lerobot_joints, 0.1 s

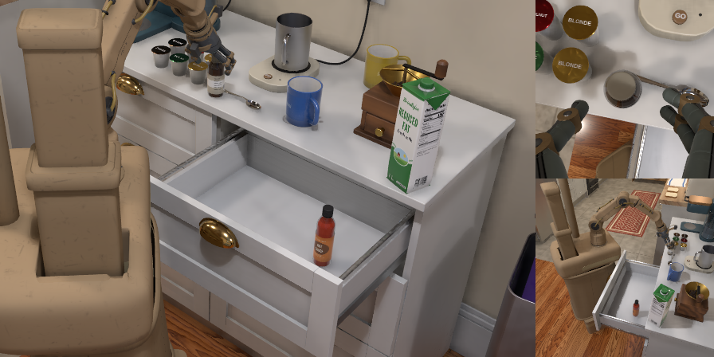R joints 32 41 83 -8 29 83, 470 -253 893, 44 -27 -86, -53 -85 0, 67, tips 0 -41 122, 10 41 123, -10 40 123. Torso joints 385. Camera -1171 -133 1738, 81 -13 -58, -12 -99 5
{"j1.pos": 31.6, "j2.pos": 40.8, "j3.pos": 82.7, "j4.pos": -7.7, "j5.pos": 29.4, "j6.pos": 82.8, "grip.pos": 63, "thumb_x.pos": 0.0, "thumb_y.pos": -40.9, "thumb_z.pos": 121.9, "index_x.pos": 9.7, "index_y.pos": 40.6, "index_z.pos": 122.9, "middle_x.pos": -9.7, "middle_y.pos": 39.8, "middle_z.pos": 123.3, "t1.pos": 385.0}

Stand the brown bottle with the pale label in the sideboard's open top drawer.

{"j1.pos": 31.5, "j2.pos": 46.5, "j3.pos": 78.4, "j4.pos": -7.3, "j5.pos": 27.4, "j6.pos": 83.5, "grip.pos": 60, "thumb_x.pos": 0.0, "thumb_y.pos": -37.9, "thumb_z.pos": 121.9, "index_x.pos": 9.7, "index_y.pos": 37.6, "index_z.pos": 122.9, "middle_x.pos": -9.7, "middle_y.pos": 36.9, "middle_z.pos": 123.3, "t1.pos": 385.0}
